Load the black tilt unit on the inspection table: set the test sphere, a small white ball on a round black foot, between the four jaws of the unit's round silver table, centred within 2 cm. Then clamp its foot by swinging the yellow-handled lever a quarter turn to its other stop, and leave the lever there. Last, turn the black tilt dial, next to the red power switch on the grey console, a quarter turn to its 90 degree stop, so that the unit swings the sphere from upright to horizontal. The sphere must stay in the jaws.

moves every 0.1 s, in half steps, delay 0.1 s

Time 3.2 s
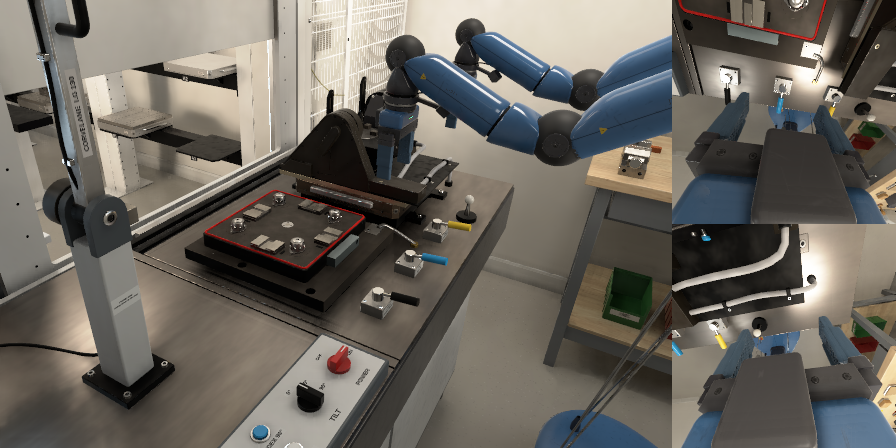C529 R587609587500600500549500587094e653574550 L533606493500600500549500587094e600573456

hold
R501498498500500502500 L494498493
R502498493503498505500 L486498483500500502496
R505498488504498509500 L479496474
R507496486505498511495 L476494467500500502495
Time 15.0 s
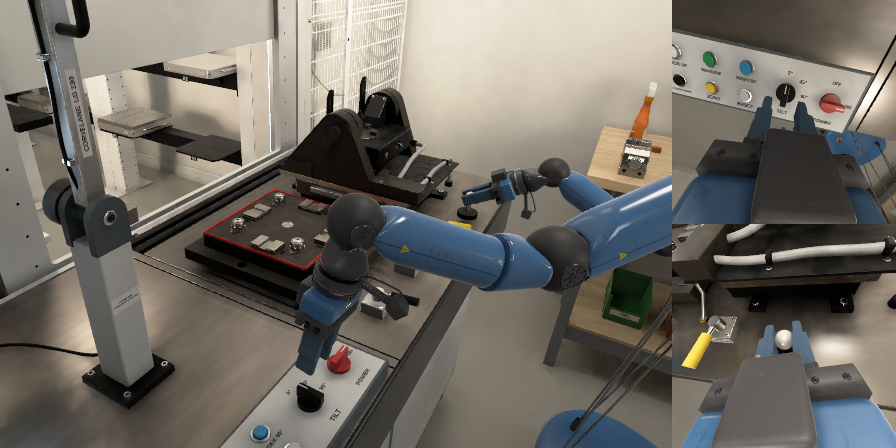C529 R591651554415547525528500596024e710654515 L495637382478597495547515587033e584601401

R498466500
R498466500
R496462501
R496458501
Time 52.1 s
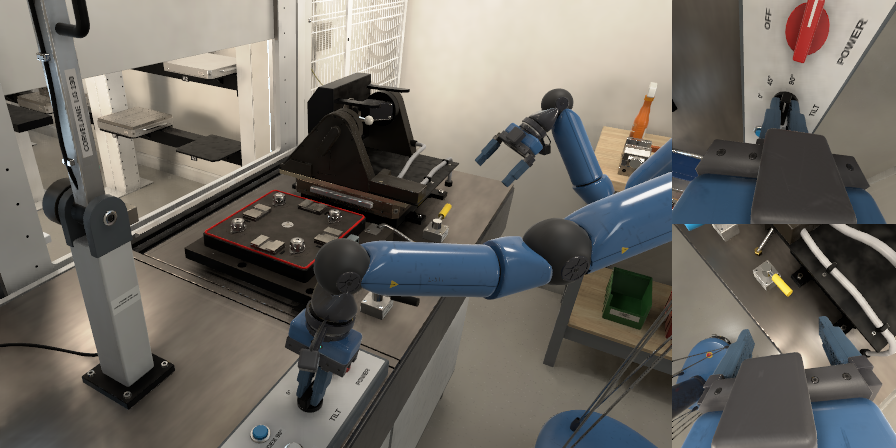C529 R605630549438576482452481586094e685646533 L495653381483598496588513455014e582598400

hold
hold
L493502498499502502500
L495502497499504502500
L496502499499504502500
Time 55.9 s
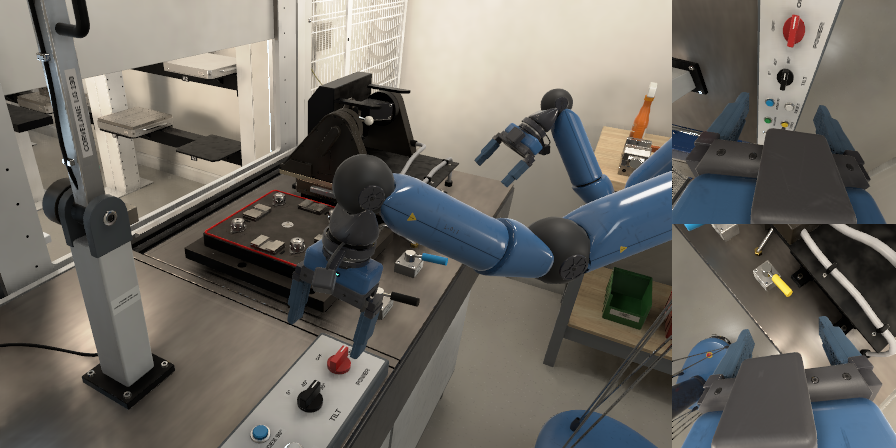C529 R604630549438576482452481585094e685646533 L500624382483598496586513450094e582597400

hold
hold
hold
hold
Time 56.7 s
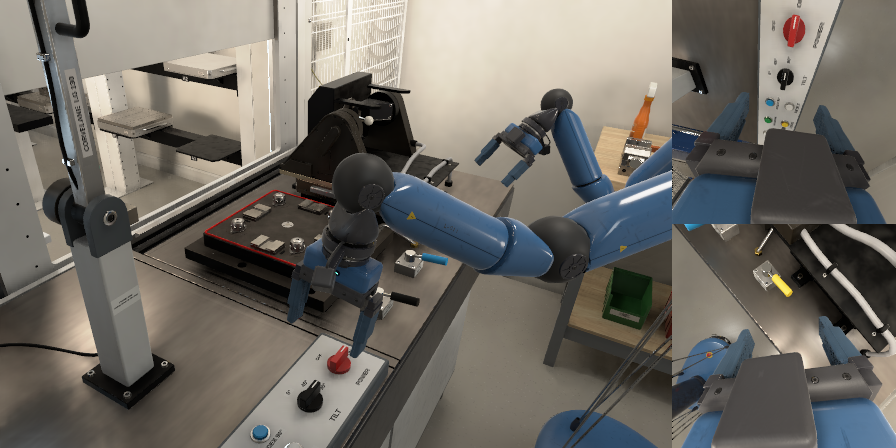C529 R604630549438576482452481585094e685646533 L500624382483598496586513450094e582597400

hold
hold
hold
hold
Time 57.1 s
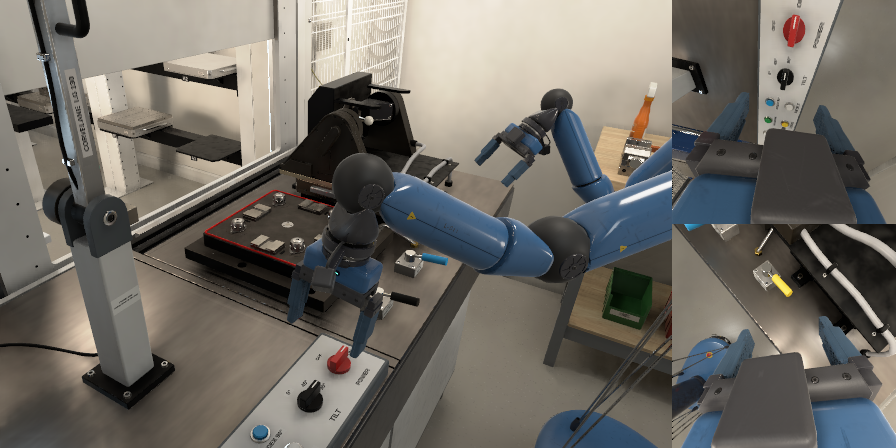C529 R604630549438576482452481585094e685646533 L500624382483598496586513450094e582597400

done
